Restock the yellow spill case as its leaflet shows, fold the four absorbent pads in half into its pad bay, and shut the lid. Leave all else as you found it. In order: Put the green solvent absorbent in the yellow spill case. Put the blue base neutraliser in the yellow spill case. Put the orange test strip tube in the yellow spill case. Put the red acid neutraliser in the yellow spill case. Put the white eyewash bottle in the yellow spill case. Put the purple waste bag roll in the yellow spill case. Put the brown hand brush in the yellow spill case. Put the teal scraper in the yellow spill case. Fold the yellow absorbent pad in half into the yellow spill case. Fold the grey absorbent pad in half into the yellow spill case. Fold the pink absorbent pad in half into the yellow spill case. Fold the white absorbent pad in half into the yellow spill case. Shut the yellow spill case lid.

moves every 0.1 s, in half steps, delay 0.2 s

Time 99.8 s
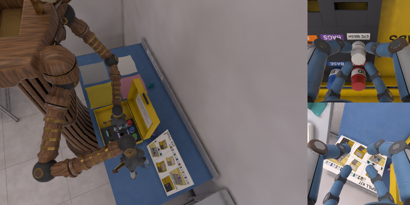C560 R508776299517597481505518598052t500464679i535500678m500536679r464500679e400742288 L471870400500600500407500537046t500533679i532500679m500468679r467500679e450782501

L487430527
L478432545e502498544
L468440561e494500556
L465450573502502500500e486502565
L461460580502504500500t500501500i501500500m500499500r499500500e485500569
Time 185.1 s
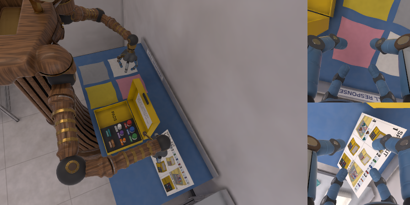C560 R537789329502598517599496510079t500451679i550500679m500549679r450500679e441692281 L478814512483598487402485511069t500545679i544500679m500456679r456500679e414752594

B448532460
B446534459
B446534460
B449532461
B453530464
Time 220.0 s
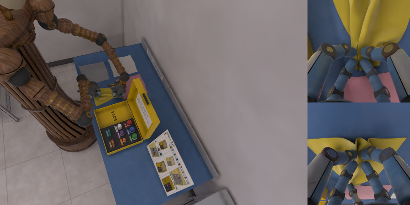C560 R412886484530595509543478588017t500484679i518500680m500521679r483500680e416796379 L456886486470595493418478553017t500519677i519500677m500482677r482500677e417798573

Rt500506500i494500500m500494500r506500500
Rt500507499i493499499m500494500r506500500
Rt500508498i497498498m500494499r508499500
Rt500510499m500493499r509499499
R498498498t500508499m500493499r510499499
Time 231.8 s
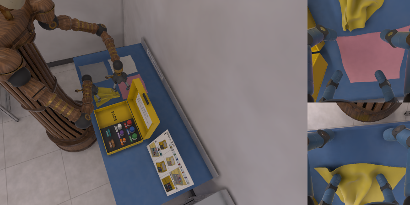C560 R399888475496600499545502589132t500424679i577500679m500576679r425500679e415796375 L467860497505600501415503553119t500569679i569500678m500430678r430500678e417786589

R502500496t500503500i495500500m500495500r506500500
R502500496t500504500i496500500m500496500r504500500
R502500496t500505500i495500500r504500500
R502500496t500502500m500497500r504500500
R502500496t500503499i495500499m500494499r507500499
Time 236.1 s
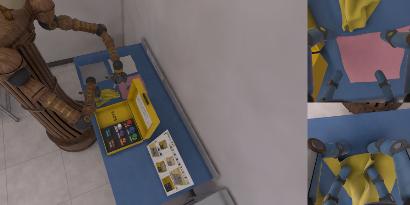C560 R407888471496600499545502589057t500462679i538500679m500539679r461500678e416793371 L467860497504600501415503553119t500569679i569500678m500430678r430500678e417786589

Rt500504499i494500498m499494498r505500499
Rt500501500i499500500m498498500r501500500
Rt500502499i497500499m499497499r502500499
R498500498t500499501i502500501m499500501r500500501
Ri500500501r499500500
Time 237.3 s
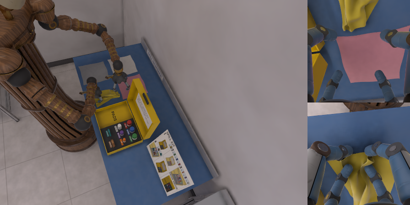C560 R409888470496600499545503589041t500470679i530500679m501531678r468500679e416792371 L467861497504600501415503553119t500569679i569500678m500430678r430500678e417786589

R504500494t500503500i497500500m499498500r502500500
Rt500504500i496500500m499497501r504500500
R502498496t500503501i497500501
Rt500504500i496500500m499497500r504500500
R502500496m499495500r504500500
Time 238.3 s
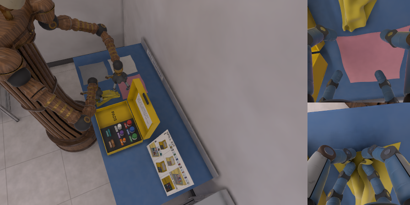C560 R411888469496600499545503589024t500479679i521500679m501523679r477500679e416792370 L467860497505600501415503553119t500569679i569500678m500430678r430500678e417786589

R502502496i495500498
R502500496
R502498496m499497499
R502498498t500501499
hold
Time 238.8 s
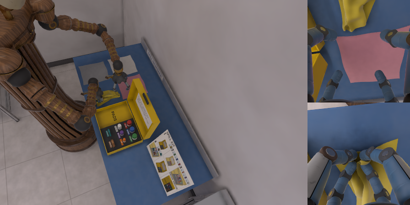C560 R412888469496600499545503589016t500483678i516500677m501518677r482500677e416791369 L467861497504600501415503553119t500569679i569500678m500430678r430500678e417786589

Rr501500500
hold
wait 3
R498498498502500498500 L496508496500496500500t500498500i497500500m500503500r503500500
R496496498502500496500 L495518492500494500500t500496500i495500500m500505500r505500500
R496496498502500494500 L493524488500492498500t500498500i498500500m500502500r502500500
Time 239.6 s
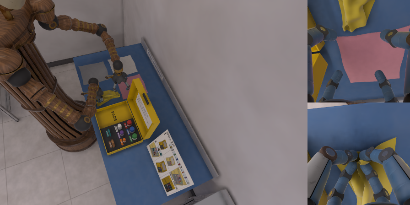C560 R413888469496600499545503589014t500483677i515500677m500517677r483500677e417791369 L467861497505600501415503552119t500569679i569500678m500430678r430500678e417786589

R496496500503500492500e504494498 L491528483500490498500t500494500i494500500m500506500r506500500e501514484
R496494500503500492500e504494496 L489532483500488498500t500490500m500510500r510500500
R498494500503500492500 L491536483500486498500t500488500i493500500m500512500r512500500
R498496498503500492500 L491538483500488498500t500489500i490500500m500511500r512500500
R498496498503500492500 L493536484502490498500t500495500i489500500m500504500r504500500
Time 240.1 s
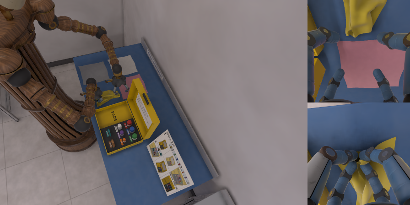C560 R412887469502600501545498589014t500483677i515500677m500517677r483500677e417790368 L465869493505600501410504544101t500560679i563500679m500439678r439500679e416790586

R496496498502500494500 L495532490500492500500t500497500i495500500m500504500r504500500
R496496498502500494500 L496528494500496500500i496500500
R496496500502500494500 L496524496t500496499i497500499m500504499r505500499
R496496500500500496500 L496518496t500499500i498500500m500501500r501500500
L498508498t500498500i497500500m500503500r503500500
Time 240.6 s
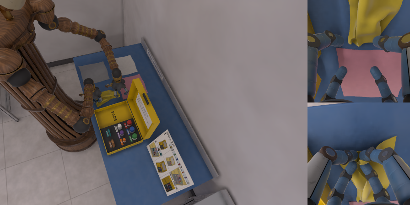C560 R413886468508600503545493589014t500483677i515500677m500517677r483500677e416791366 L464878490505600502407504537084t500552679i553500679m500448678r448500678e414796581

Lt500501501i500500501m500500501r499500501
hold
Lt500501500
hold
L496502500
L496506500
L496510500
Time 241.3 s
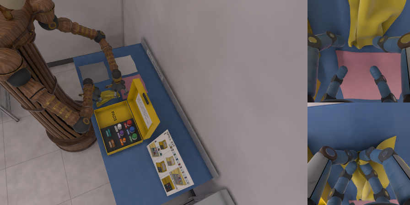C560 R412886469509600503545493589014t500483677i515500677m500517677r483500677e416791366 L464880490505600502407504537082t500551679i551500679m500449679r449500679e413797581

L496512498
L496514498
L496514500e500500496
L496514500e502500496
L496510498
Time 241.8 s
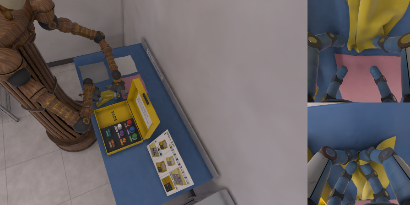C560 R412886469509600503545493589014t500483677i515500677m500517677r483500677e416791366 L463884490505600502407504537082t500551679i551500679m500449679r449500679e412798580

L496508498
L498506500i499500500r501500500
L496504498t500497499i495500499m500505499r505500499
Lt500498500i497500500m500502500r502500500
L496500496i497500499m500503499r503500499
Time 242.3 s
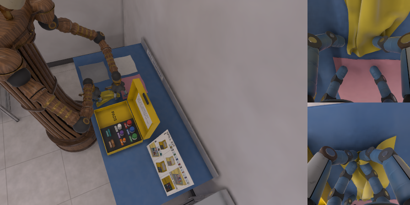C560 R412886469509600503545493589014t500483677i515500677m500517677r483500677e416791366 L463887490505600502407504537082t500551679i551500679m500449679r450500679e412799580

L496500496t500497500i496500499m500504499r504500499
L496498496t500496500i497500500m500503500r503500500
L496498496t500498500i497500500m500503500r503500500
L496498496t500499500i500500501m500500501r500500501
L496500496t500496501i496500501m500503501r504500501
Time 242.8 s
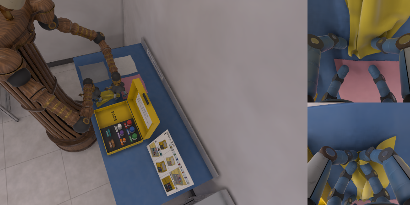C560 R412886469509600503545493589014t500483677i515500677m500517677r483500677e416791366 L463887489505600502407504537072t500546679i545500678m500454678r455500678e412799579

L498498496t500496500m500504500
L498498494t500497499i496500499m500504499r504500499
L496500494t500498500i497500500m500502500r502500500
L494500496t500498500i497500499m500501500r503500499
L494498496t500497499i495500499m500504499r505500499
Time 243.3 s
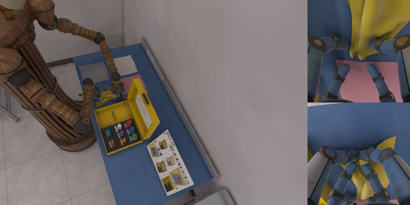C560 R412886469509600503545493589014t500483677i515500677m500517677r483500677e416791366 L462887488505600502407504537064t500542678i541500679m500458678r459500679e412799578

L496498496t500497500i496500500m500504500r504500500
L496498496t500496500i496500500r504500500
L496498496t500497501i497500501m500503501r503500501
L496500496t500496500i497500500m500504500r504500500
L496500496t500496500m500504500
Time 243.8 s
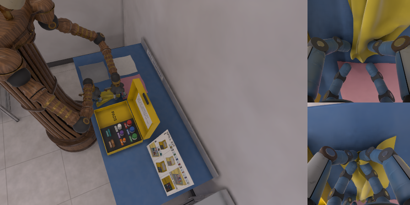C560 R412886469509600503545493589014t500483677i515500677m500517677r483500677e416791366 L462887487505600502407504537056t500537679i536500679m500462678r464500678e412800577

Lt500497499i496500499m500504499r504500499
Lt500499500i499500500m500501500r501500500
Lt500498499i497500499m500503499r503500499
Li497500499m500503499r503500499
L498498498t500499500i499500500m500501500r501500500
L498500498t500500501i500500501m500500501r500500501
L496502496t500500501i499500500m500501500r501500500
L494500494t500498499i496500499m500503499r503500499
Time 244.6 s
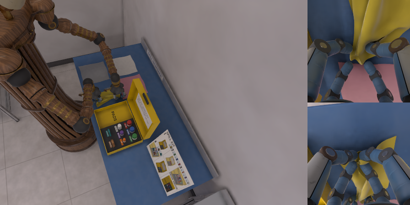C560 R412886469509600503545493589014t500483677i515500677m500517677r483500677e416791366 L461887486505600502407504537044t500532678i531500678m500468678r470500678e412800577

Lt500496500i496500500m500504500r504500500
L496500494m500503501
L496500494t500497501i497500501m500502501r502500501
L496498496t500496500m500504500r502500500
L496498496t500497499i496500498m500504498r504500498
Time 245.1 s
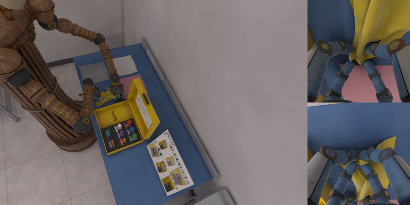C560 R412886469509600503545493589014t500483677i515500677m500517677r483500677e416791366 L461888485505600502407504537039t500529678i528500678m500471678r472500678e412801576

L496500496t500497499i496500498m500505498r505500498
L498500494t500498499i496500499
L498498494
L496498496
L496498496i499500499
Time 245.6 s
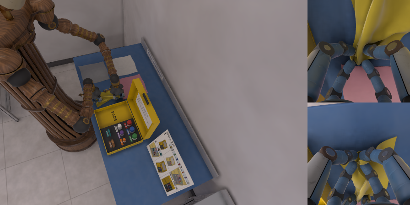C560 R412886469509600503545493589014t500483677i515500677m500517677r483500677e416791366 L460888484505600502407504537029t500525678i523500677m500476677r477500677e413801575

L496500496
L496500496
L496498496
hold
hold
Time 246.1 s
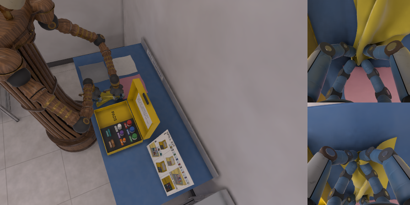C560 R412886468509600503545493589014t500483677i515500677m500517677r483500677e416791366 L460888483505600502407504537028t500524678i521500677m500477677r478500677e413801574

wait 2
Rt500503499i496500498m500496498r504500498 Lt500497499i497500499m500504499r504500499
Ri495500498m500495498 Li496500498m500505498r505500498
Ri495501498r504500498
Rt500502499i496501498m500496498 L496498500t500498499i497500499m500503499r503500499
R498494498r503500499 L496494500t500498499
R498488498 L496490502
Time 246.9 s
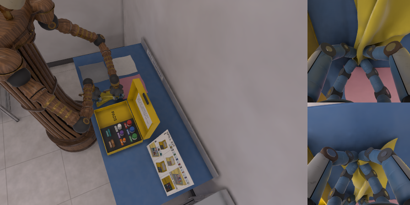C560 R412886468509600503545493589010t500486676i513499676m500515676r486500676e416791366 L460887482505600502407504537022t500522677i518500675m500481675r482500675e413801574

R498486498 L498484502m500501500r501500500
R500486498 L498482504t500499500i499500500e508490505
R500484496 L496478504r501500500e508488507
R500482496 L496478504t500499500i498500500m500501500
R500480496 L496476504t500498500r502500500
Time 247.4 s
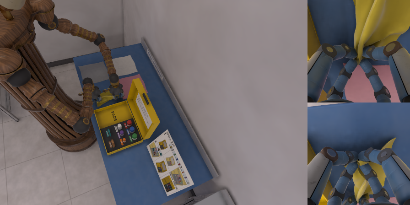C560 R412883468509599503545493589009t500486676i513499676m499515676r486500676e416790365 L460885483506600502407504537019t500521676i517500675m500482675r483500675e413800575

R500480498 L494476502m500501500
R498480498 L494476502i498500499m500502499
R498482496 L496478504t500498499r502500499
R498484496 L498480504
R498486498 L498482504r502500499
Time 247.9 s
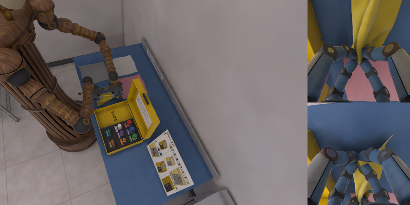C560 R413878467509599503545493589009t500486676i513499676m499515676r486500676e417788364 L459879484506600502407504537016t500519677i516500675m500483675r484500676e414798578

R500488500 L498484502
R500492498 L498488502
R498496498
L498496500
R498498500
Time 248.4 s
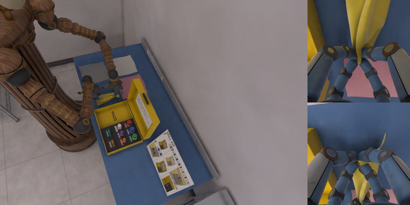C560 R413875467510599503545493589009t500486676i513499676m499515676r486500676e417786363 L458874485506600502407504537015t500519676i515499675m500484675r485500675e414797579

hold
hold
hold
R496490496500498500500 L500490498
R497478492 L502480494
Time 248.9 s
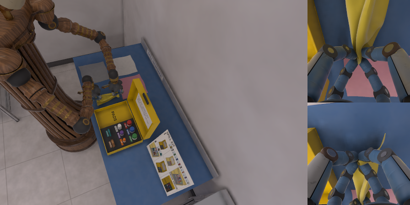C560 R413875467509600503545493589009t500486676i513499676m499515676r486500676e417786363 L458874485505600502407504537015t500519676i515499675m500484675r485500675e414797579

R497470490500496500500 L501472492
R497466490500496502500 L501468492e516486497
R497462488498496504500 L503462492e518484497
R497460486498494504500 L503460492e516486495
R497460486 L503460492e516486493
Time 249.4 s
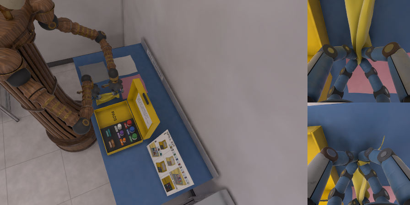C560 R413869465509600503542493590009t500486676i513499676m499515676r486500676e418783361 L459869484506600502407504537015t500519676i515499675m500484675r485500675e416795578

R495462486500496502500 L503460490
R497466486498496504500 L501464490
R497470488498496502500e511474491 L503468492
R497476492500496502500 L502474496
R498480494 L500480496
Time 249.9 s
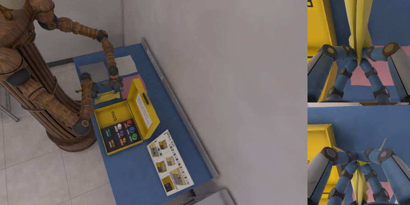C560 R412859461506600502539495592009t500486676i513499676m499515676r486500676e420777357 L460858481506600502407504537015t500519676i515499675m500484675r485500675e420792577

R496488496 L498488496m500501500
Rm501496498
R498500500
hold
hold
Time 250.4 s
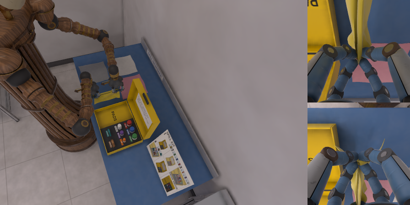C560 R412854460505600503537496593009t500486676i513499676m499515676r486500676e421773356 L461854480505600502407504537015t500519676i515499675m500484675r485500675e422791576

hold
hold
R498500498
R500506494 L500506494500500498500
R505512488 L505512488500500496500
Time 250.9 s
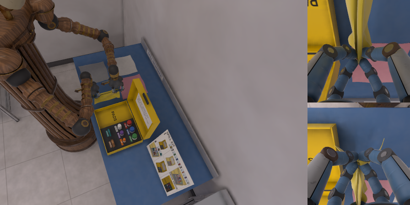C560 R412855460505600503537496593009t500486676i513499676m499515676r486500676e421774356 L461854480505600502407504537015t500519676i515499675m500484675r485500675e422791576

R507518482 L507520482502500496500
R511524479 L507524478502500494500
R512528477 L508526474502500494500
R512528477 L508528474502500494500
R514528473 L510528473502500494500e514502469
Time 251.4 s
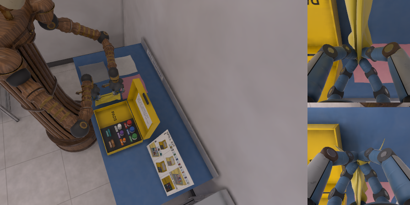C560 R414859456505600502537496593009t500486676i513499676m499515676r486500676e419774352 L463858477508600504407506537015t500519676i515499675m500484675r485500675e423792573

R514528471 L512526469502500494500
R514524469502500500500 L512522469504500494500
R514522469504500500500 L512520467504500496500
R514520467504500500500 L514516467504500498500
R514516467504500500500 L514514465504500498500
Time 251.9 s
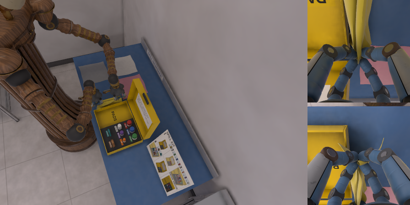C560 R418867449505600503537495593009t500486676i513499676m499515676r486500676e414773346 L466866469513599507408509537014t500518676i515499675m500484675r485499675e426793563

R514514465504500500500 L514514465504500498500
R514512463504500502500 L516512465504500498500
R517508461504500502500e482476467 L516508465e521488453
R517506461504500502500 L514506463502500500500
R516506463504500502500 L516504463
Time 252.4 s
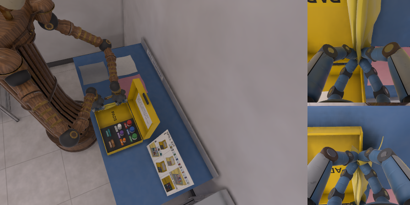C560 R423872439504600507537492593009t500486676i513499676m499515676r486500676e407770336 L471871459513598512408508538014t500518676i515499675m500484675r485499675e431793550

R516504463502500502500 L516502463502500502500
R516502463502500502500 L516502465502500502500
R514502465502500504500 L518502463502500502500
R516506465502500504500 L516506465
R516510465502498504500 L514512467502502500500
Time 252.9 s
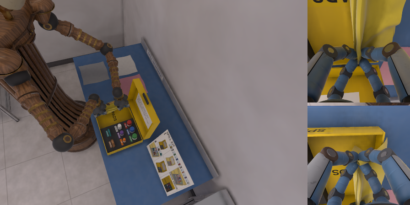C560 R428873429501600510537490592009t500486676i513499676m499515676r486500676e402765328 L476872449511598514407505537014t500518676i515499675m500485675r485499675e435790537

R514516467 L514516469502500500500
R514520469502500502500 L514516467500500502500
R514522471502500504500 L514520469500500502500
R514520473502500504500 L512522473e503490448
R510520475 L510518477500500500500
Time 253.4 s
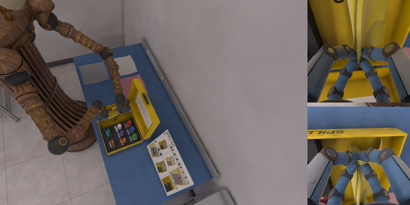C560 R432877419498599512537490592009t500486676i513499676m499515676r486500676e399762324 L481876439509598517407502538014t500518676i515499675m500485675r485500675e436788523

R507518478500500502500 L507514480
R505514484500500502500 L507512484500500500500
R505510486 L505510488
Re506496502 L500504494
hold
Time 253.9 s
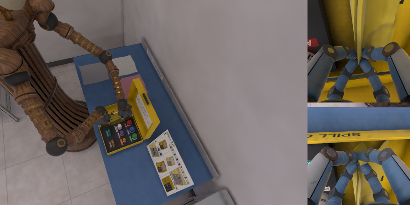C560 R436883412495599513537490592009t500486676i513499676m499515676r486500676e397762323 L484882432507598518407500537014t500518676i515499675m500485675r485500675e436787512

hold
hold
hold
hold
R500498502
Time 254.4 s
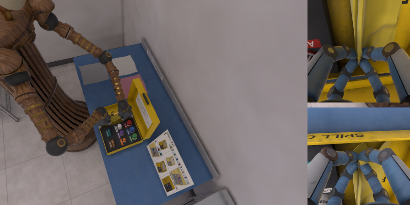C560 R436883411495599513537490592009t500486676i513499676m499515676r486500676e397761323 L484882431508598518407500537014t500518676i515499675m500485675r485500675e436787511

R500498504 L498498504
hold
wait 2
R495490508 L495490508
R493480514 L493480514
R491472517498500498500 L493470520
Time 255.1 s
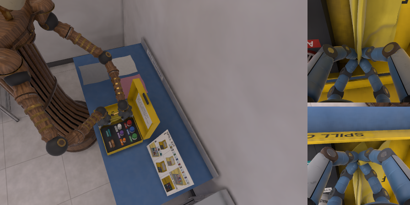C560 R436883411495599513537490592009t500486676i513499676m499515676r486500676e397761323 L484882432508598518407500537014t500518676i515499675m500485675r485500675e436787511

R491468519 L491466521498500498500
R491464521498500498500 L490462523
R490460523498500496500 L490460525498502498500e510490533
R488460525498500496500 L490460523
R488460525 L490462523498500500500
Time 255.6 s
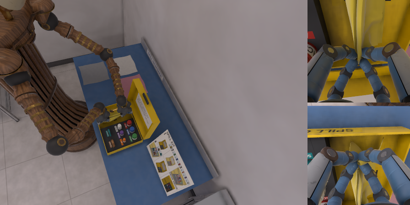C560 R434875416497599512537490592009t500486676i513499676m499515676r486500676e399759323 L482874436509598516407503538014t500518676i515499675m500485675r485500675e437787520

R486462525498500498500 L488464525
R486462527498500496500 L486464529498500498500
R482464531498500496500 L484464531
R480466533498500496500 L484466533498500498500
R480468533 L484468531e502494536
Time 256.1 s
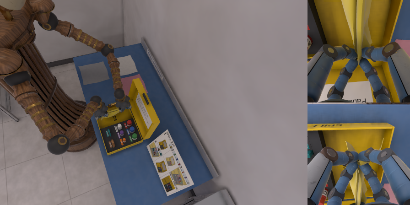C560 R432865423500599510537490592009t500486676i513499676m499515676r486500676e401756324 L479864443512598514408505538014t500518676i515499675m500485675r485500675e438786531

R482468535498500498500e527494520 L484468533498498498500e502492534
R484468535496500498500 L484466533
R484470535496500498500 L482470533498500500500
R482478537498500498500 L482480537498500500500
R479488539498500498500 L479490541498500500500
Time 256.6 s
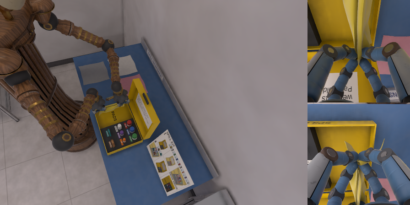C560 R427856431503600508537491593009t500486676i513499676m499515676r486500676e406755328 L475855451514598512408508538014t500518676i515499675m500485675r485500675e438785542

R477496541 L479496543
R479502543496500500500 L481500545498500502500
R479504543 L481502545e483506545
R479502543498500500500 L479502545498500502500e483504545
R479500541498500500500 L479500545498500500500e481506545
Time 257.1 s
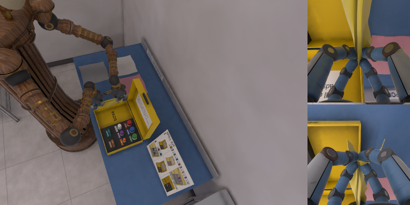C560 R422854442504600506537493593009t500486676i513499676m499515676r486500676e413759336 L470853462514599509408509538014t500518676i515499675m500485675r485500675e433788555

R479500543498500500500 L477502543498500500500e477508543
R479502545 L479502543498500502500e477506541
R479504545498500500500 L481504543498500502500e477504541
R477504543496500500500 L481504543
R479506541 L481506541498498502500
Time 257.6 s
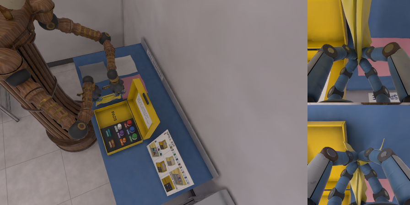C560 R417855453504600504537495593009t500486676i513499676m499515676r486500676e420765347 L465854474513599507408510538014t500518676i515499675m500485675r485500675e427790568

R484518531 L486518531
R489534519 L489534519500500500500
R495542508e501514518 L492542507
R498542500e497512508 L496544500
R505538488 L505538490502500500500
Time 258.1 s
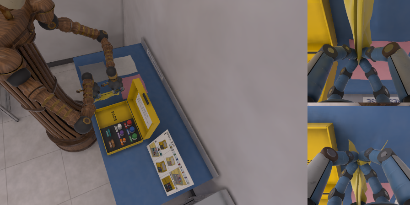C560 R413861462504600502537496593009t500486676i513499676m499515676r486500676e424772358 L462860482513599505408510537014t500518676i515499675m500485675r485500675e420792577

R506532476504500500500 L508530476504500500500
R512522467504500500500 L512520467504500500500
R515512459506500502500 L515512459504500500500e529496450
R517508457506500502500 L515506455506500500500e532492446
R517508457506500502500 L515506455506500498500e530494444
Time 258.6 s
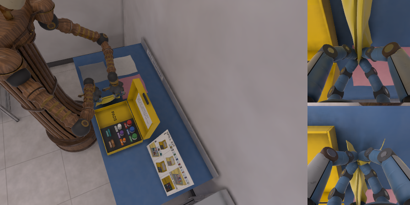C560 R416870457504600504537495593009t500486676i513499676m499515676r486500676e421773355 L464869477512599508408508537014t500518676i515499675m500485675r485500675e421795571

R515510459 L515508457504500498500
R517508459504500502500 L515506461504500500500
R519506461506500502500 L516506463504500500500
R521508461506500502500 L519508461504502498500
R519512461504500502500 L517512461504502500500
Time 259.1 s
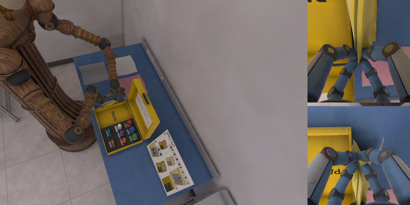C560 R421872445501600509537491593009t500486676i513499676m499515676r486500676e414769342 L469871466511598514407505538014t500518676i515499675m500485675r485500675e428794556

R516516463504500504500 L516518463504500500500
R514520465504500504500 L516522465504500500500
R516524467502500506500 L516526469504500502500e513492447
R516526467502500506500t500501500 L516526469e511492449
R516524467502500504500t500497503i503501503m501503503r497501503 L516524467502500502500e507494446
